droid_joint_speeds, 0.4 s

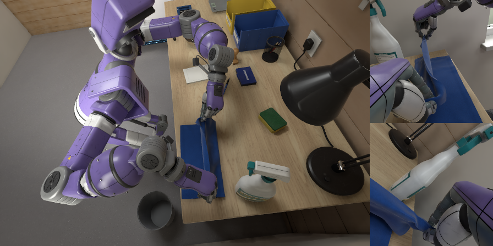R joints -46 60 99 130 -119 71 -156, 348 -539 104, 10 -35 -93, 94 -28 21, 0, tips 15 40 123, 17 54 124, 7 45 63, -10 43 56. L joints 127 -2 -84 79 120 -58 -2, 378 -249 93, -42 -9 -90, -9 99 -5, 0, tips 15 -50 120, 16 -65 127, 7 -45 62, -10 -43 56. Torso joints 331. Camera 329 -630 672, -3 53 -85, 99 -10 -10

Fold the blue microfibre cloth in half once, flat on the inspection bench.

[0.00, 0.00, 0.00, 0.06, -0.02, 0.03, 0.06, 1.00, 0.000, 0.000, 0.000, 0.000, 0.000, 0.000, 0.000, 0.000, 0.000, 0.000, 0.000, 0.000, 0.01, -0.06, 0.01, -0.07, 0.00, -0.01, 0.00, 0.99, 0.000, 0.000, 0.000, 0.000, 0.000, 0.000, 0.000, 0.000, 0.000, 0.000, 0.000, 0.000, 0.000]
